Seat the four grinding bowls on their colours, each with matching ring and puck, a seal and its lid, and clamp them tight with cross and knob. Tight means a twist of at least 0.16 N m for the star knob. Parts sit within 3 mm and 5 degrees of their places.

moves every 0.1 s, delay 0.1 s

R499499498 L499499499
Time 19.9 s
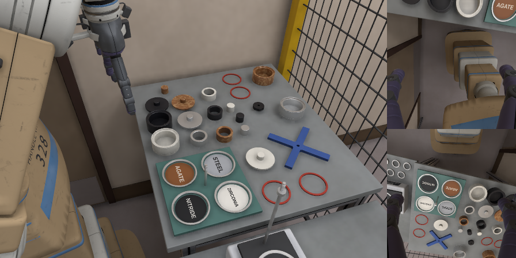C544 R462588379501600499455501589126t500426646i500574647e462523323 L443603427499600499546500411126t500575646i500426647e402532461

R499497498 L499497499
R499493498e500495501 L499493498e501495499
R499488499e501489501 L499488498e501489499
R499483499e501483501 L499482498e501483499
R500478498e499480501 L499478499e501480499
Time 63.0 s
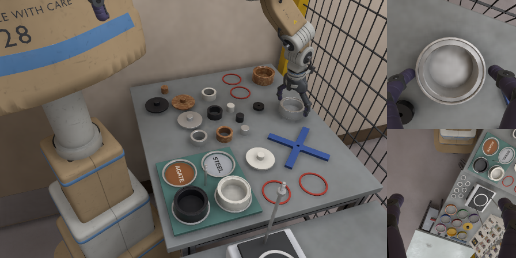C544 R457536339499600499578501562126t500426646i500574647e402472330 L592674466516598512560500420100t500559646i500442647e544561457

Lt500497500i500505500
Lt500496500i500505500
Li500505500
Lt500497500i500500501
Lt500497500i500499500
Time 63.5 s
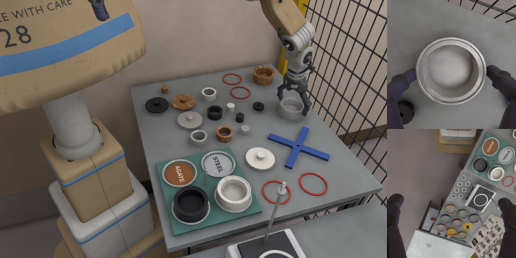C544 R457536339499600499578501562126t500426646i500574647e402472330 L592674466516598512560500420090t500554646i500447646e544561457

Lt500497500
Lt500492501i500516500
Lt500478499i500538496
Lt500465495i500555487
Lt500464494i500555485
Lt500462493i500555484
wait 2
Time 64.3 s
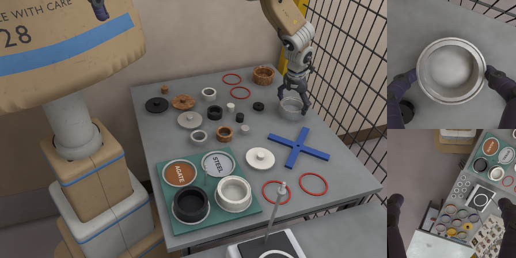C544 R457536339499600499578501562126t500426646i500574647e402472330 L592674466516598512560500420083t500550646i500450647e544561457

Lt500463493
L498497499
L498495499
L497491499
L497486499
L497481500
L496477499
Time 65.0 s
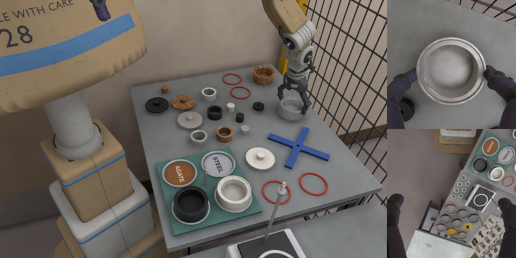C544 R458536339499600499578501562126t500426646i500574647e402472330 L592672466516598512560500420083t500549646i500450647e544559458

L493471498
L489470493500499500500
L484473489500498500500
L478480482500496500500
L473488477500495500500
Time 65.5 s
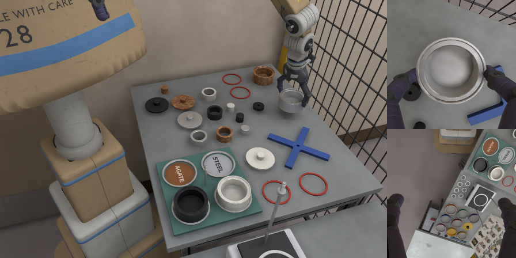C544 R458536339499600499578501562126t500426646i500574647e402472330 L588661463516598512561500421083t500549646i500450647e544547467

L469493472500494500500
L466495470500493501500
L466496469500493501500
L466497469500493500500
L466496469499493500500
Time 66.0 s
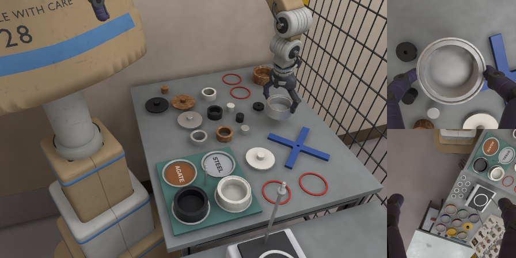C544 R458536339499600499578501562126t500426646i500574647e402472330 L573659449515598514570500428083t500549646i500450647e544546468

L465496469499493501500
L466496470500493501500
L466496471501493500500
L465495469500493500500e506509472
L464495469500493500500
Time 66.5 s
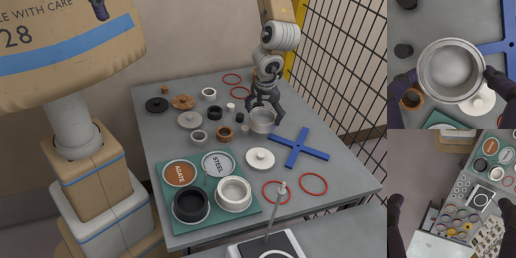C544 R458536339499600499578501562126t500426646i500574647e402472330 L556659434513598516578500438083t500549646i500450647e546549460

L464495469500493501500
L465496470500493501500
L465496470500493500500
L466495471500494500500
L469495473500494500500
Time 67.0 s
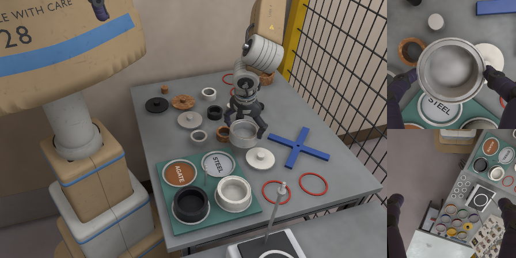C544 R458536339499600499578501562126t500426646i500574647e402472330 L539659418511598517586500448083t500549646i500450647e548556443

L473496475500494500500
L476498478500495500500e495505468
L478501481500497500500e494502468
L481504484500498501500
L484506488
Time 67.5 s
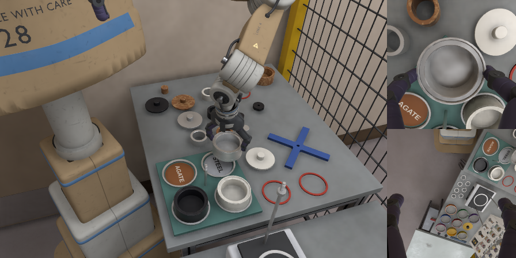C544 R458536339499600499578501562126t500426646i500574647e402472330 L525660405509598518590499456083t500549646i500450647e545560426

L488507492
L491505494
L493503496
L496500497500500499500
L497498498
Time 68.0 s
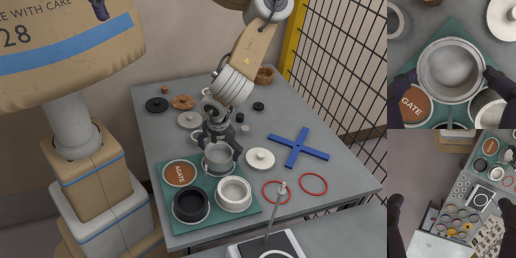C544 R458536339499600499578501562126t500426646i500574647e402472330 L520665401508598518590500457083t500549646i500450647e542565421

hold
hold
hold
hold
L499497500
L500499501
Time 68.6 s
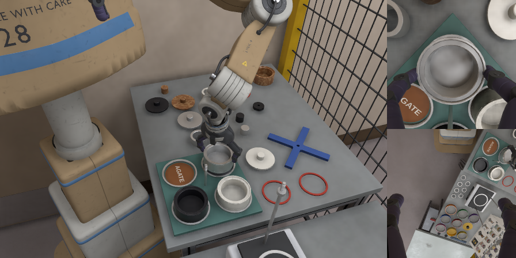C544 R458536339499600499578501562126t500426646i500574647e402472330 L519666400509598518590500457083t500549646i500450647e542565420

L499500501
L499501501
L498501500
L498501500
L498500499
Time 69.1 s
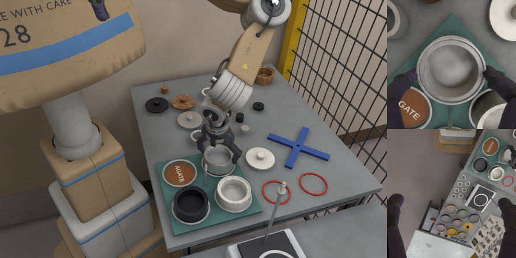C544 R458536339499600499578501562126t500426646i500574647e402472330 L520669401509598518590500457083t500549646i500450647e541566420

hold
hold
L499500500t500472496i500544491
Lt500490500i500516500
Lt500501500i500499500
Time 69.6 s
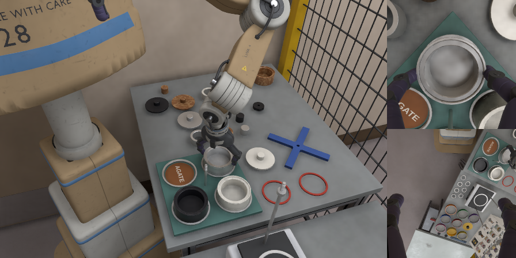C544 R457536339499600499578501562126t500426646i500574647e402472330 L520670401509598518590500457083t500549646i500450647e541567420

Lt500503500i500497500
Lt500505500i500495500
Lt500515500i500486500
Lt500513500
Lt500508500i500493500
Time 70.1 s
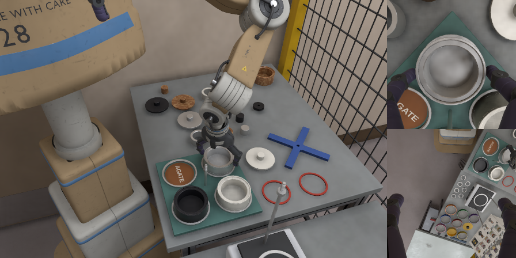C544 R458537339499600499578501562126t500426646i500574647e402472330 L520670401509598518590500457097t500557646i500443647e541567420

Lt500501500
Lt500499500i500502500
Lt500499500
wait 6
L498495501t500502500i500498500
L498491501
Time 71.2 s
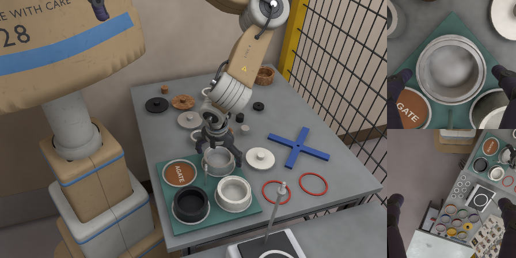C544 R457537339499600499578501562126t500426646i500574647e402472330 L520670401509598518590500457110t500564646i500437647e541567420

L498485500
L498480499e505487496
L500475501e508479494
L502473506501500500500
L507479518502501500500
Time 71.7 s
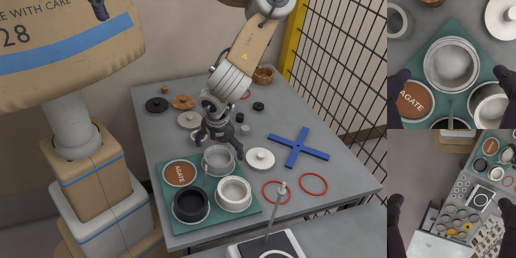C544 R457537339499600499578501562126t500426646i500574647e402472330 L520661401509598518590499457114t500566646i500435647e543562419

L512486530502502499500
L516493540502503499500
L518497546503503499500e508489539
L519499547503503499500
L519499546503503499500
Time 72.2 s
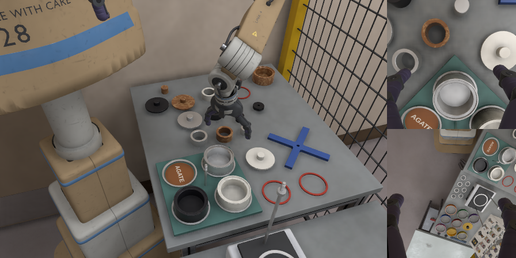C544 R458536339499600499578501562126t500426646i500574647e402472330 L528656419511597521589500453114t500566646i500435647e548555434

L519499547503504498500
L518499547502504498500
L519499547502503498500
L519499547502503498500
L518500545502503498500
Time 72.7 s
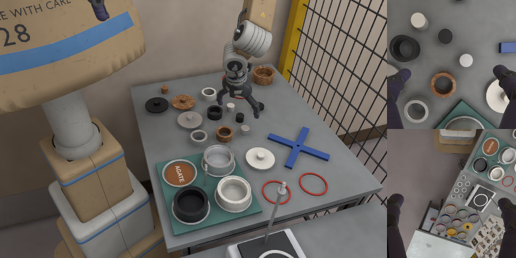C544 R457536339499600499578501562126t500426646i500574647e402472330 L539657444515596524585500448114t500566646i500435647e547549457

L519500546502503498500
L519499547502503498500
L519498547502504498500
L520499549502504498500
L520499548502503498500
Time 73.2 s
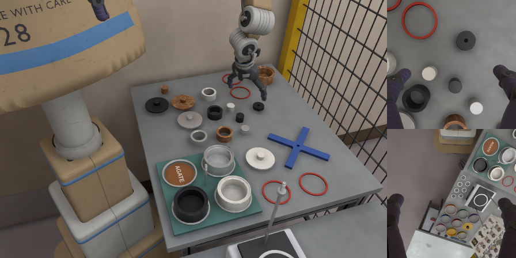C544 R457536339499600499578501562126t500426646i500574647e402472330 L550657469519594527582500443114t500566646i500435647e540542476

L519499546502503498500
L519499546502504498500
L518499545501504498500
L516499543501503498500
L515499542502503498500
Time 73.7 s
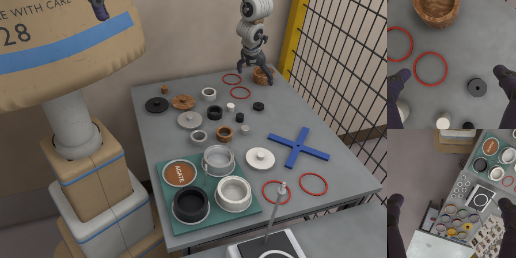C544 R457536339499600499578501562126t500426646i500574647e402472330 L560658493523593529579500438114t500566646i500435647e535538484

L515499539502503498500
L514499535501502498500
L513500531501502498500
L512503527
L511506522501501499500
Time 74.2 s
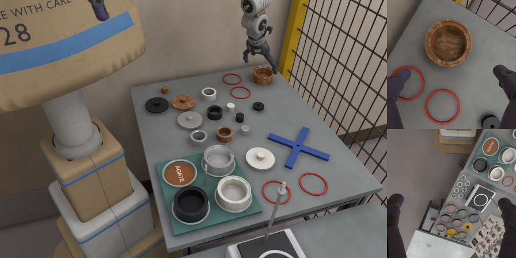C544 R457536339500600499578501562126t500426646i500574647e402472329 L569659512527591531576500435114t500566646i500435647e535539484

L510508518501501499500e503520492
Re502501504 L508509515
L506509512
L505507508
L503505505
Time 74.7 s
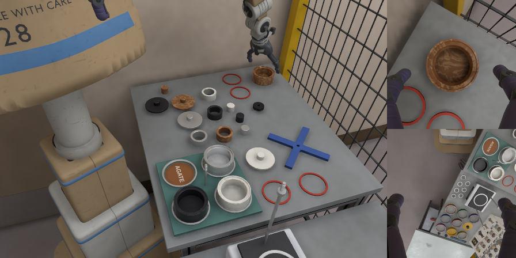C544 R457536339500600499578501562126t500426646i500574647e402472330 L574664520527591531575500434114t500566646i500435647e537548479

L502502503
hold
L499499500
hold
hold
L498501500
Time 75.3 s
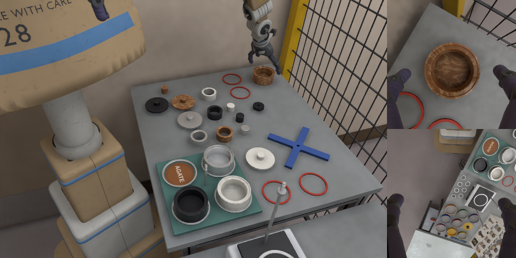C544 R457536339499600499578501562126t500426646i500574647e402472330 L575666521528591531575500434114t500566646i500435647e537552478

L499504500e497509500
L499508500
L499510500
L499511499
L498509500
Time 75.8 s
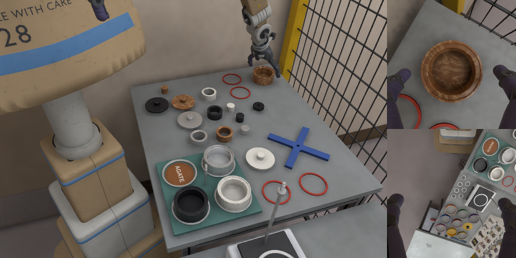C544 R457536339499600499578501562126t500426646i500574647e402472330 L576671521527591531575500434114t500566646i500435647e536557477

L498506500
L499504499
L499501499
hold
hold
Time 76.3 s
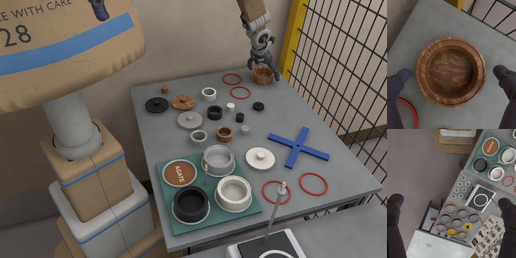C544 R457536339499600499578501562126t500426646i500574647e402472330 L575674521527591531575500434114t500566646i500435647e534563476

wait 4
L499497499
hold
hold
L498498500
Lt500494500i500504500
hold
hold
Lt500498500i500504500
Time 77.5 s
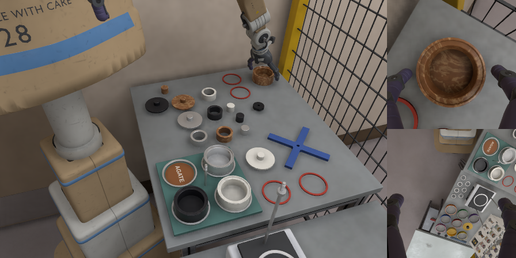C544 R457536339499600499578501562126t500426646i500574647e402472330 L576674521528591531575500434106t500561646i500438647e534562476

Lt500499500i500504500
Lt500499500
Lt500498500i500504500
Lt500497500i500504500
Lt500497500i500504500
Lt500497500i500504500
Lt500497500i500504500
Lt500497500i500504500
Lt500502500i500500499
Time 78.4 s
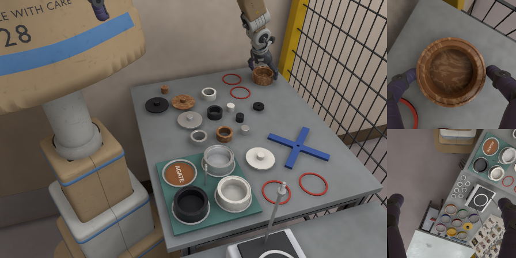C544 R457536339499600499578501562126t500426646i500574647e402472330 L576674521527591531575500434091t500555646i500447647e534562476

Lt500493500i500513500
Lt500480500i500532497
Lt500465496i500550489
Lt500463494i500553486
Lt500460492i500555483
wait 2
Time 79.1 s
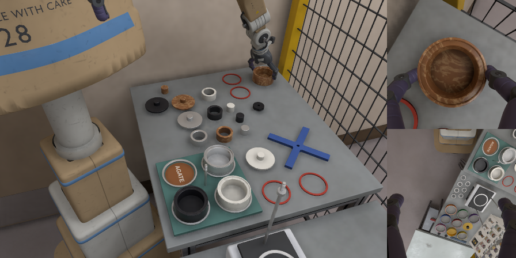C544 R457536339499600499578501562126t500426646i500574647e402472330 L576674521527591531575500434083t500550646i500451647e534562476

Lt500462493
hold
L498495500
L497492499
L497487499
L497484498
L496479498
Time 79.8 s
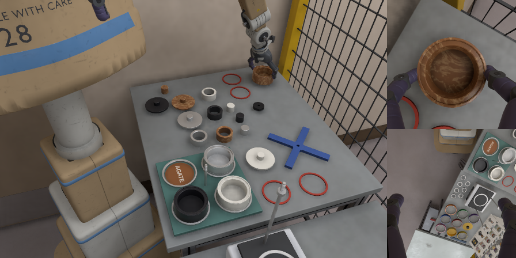C544 R458536339499600499578501562126t500426646i500574647e402472330 L575672521528591531575500434083t500550646i500451647e535559476

L496476496
L494474493500499500500
L490476488500497500500
L485480481500493500500
L481485475499490500500
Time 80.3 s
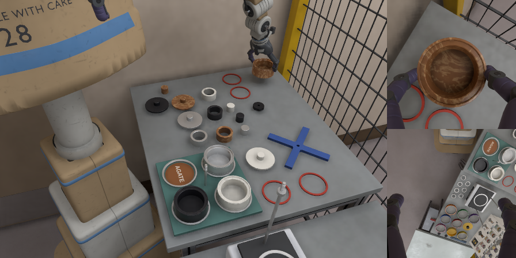C544 R457536339499600499578501562126t500426646i500574647e402472330 L573661518527591532576500436083t500550646i500451647e536544481

L478491471499488500500
L475496468500486500500
L473498465500485500500
L472497464500485501500
L472496464500485501500
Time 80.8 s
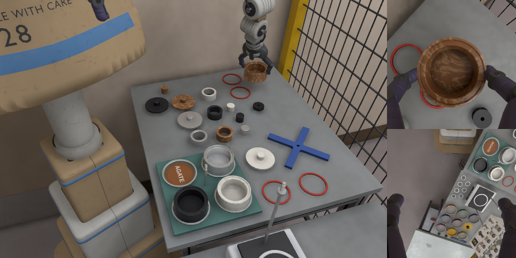C544 R457537339499600499578501562126t500426646i500574647e402472330 L561658502520591537589499454083t500550646i500451647e535538483

L471497463500485500500
L472498464500485500500
L473498465500485500500
L472497464500485501500
L473496464500485501500
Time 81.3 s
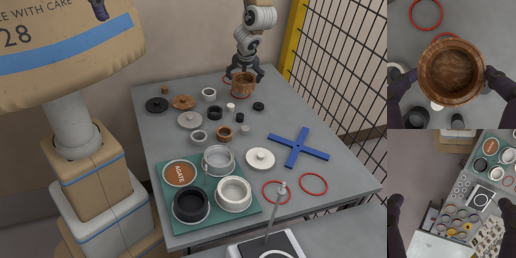C544 R457536339499600499578501562126t500426646i500574647e402472330 L547657484509591541598499479083t500550646i500451647e538542479

L473496465500485500500
L473497467500484500500
L472497466500484500500
L472498466501485501500e508515474
L473498465501485501500
